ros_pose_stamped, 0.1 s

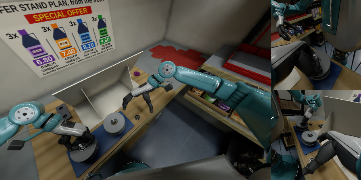R 363 -63 113, -45 13 -88, 29 96 0, 96, tips 15 -17 121, 21 111 121, 4 111 123. L 247 180 77, -46 -6 -88, -13 99 0, 9, tips 17 -29 106, 18 -64 108, 6 -43 74. Base. Camera 130 -13 525, 65 -11 -75, -16 -99 0
right_pose: {position: {x: 0.3629, y: -0.0632, z: 0.1128}, orientation: {x: -0.142, y: -0.960, z: -0.034, w: 0.241}}
right_gripper: {position: 0.0960}
right_thumb: {thumb_x: 0.0155, thumb_y: -0.0172, thumb_z: 0.1205}
right_index: {index_x: 0.0210, index_y: 0.1110, index_z: 0.1211}
right_middle: {middle_x: 0.0040, middle_y: 0.1114, middle_z: 0.1227}
left_pose: {position: {x: 0.2468, y: 0.1795, z: 0.0767}, orientation: {x: 0.063, y: -0.968, z: 0.017, w: 0.241}}
left_gripper: {position: 0.0092}
left_thumb: {thumb_x: 0.0175, thumb_y: -0.0295, thumb_z: 0.1061}
left_index: {index_x: 0.0176, index_y: -0.0639, index_z: 0.1075}
left_middle: {middle_x: 0.0064, middle_y: -0.0434, middle_z: 0.0740}
base: {forward: 0.0000, left: 0.0000, turn_left: 0.000}

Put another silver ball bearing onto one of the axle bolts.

right_pose: {position: {x: 0.3631, y: -0.0632, z: 0.1130}, orientation: {x: -0.142, y: -0.960, z: -0.034, w: 0.241}}
right_thumb: {thumb_x: 0.0148, thumb_y: -0.0181, thumb_z: 0.1203}
right_index: {index_x: 0.0209, index_y: 0.1109, index_z: 0.1211}
right_middle: {middle_x: 0.0040, middle_y: 0.1119, middle_z: 0.1220}
left_pose: {position: {x: 0.2468, y: 0.1795, z: 0.0867}, orientation: {x: 0.063, y: -0.968, z: 0.017, w: 0.241}}
left_gripper: {position: 0.0179}
left_thumb: {thumb_x: 0.0165, thumb_y: -0.0225, thumb_z: 0.1071}
left_index: {index_x: 0.0166, index_y: -0.0710, index_z: 0.1075}
left_middle: {middle_x: 0.0063, middle_y: -0.0435, middle_z: 0.0739}
base: {forward: 0.0000, left: 0.0001, turn_left: 0.000}
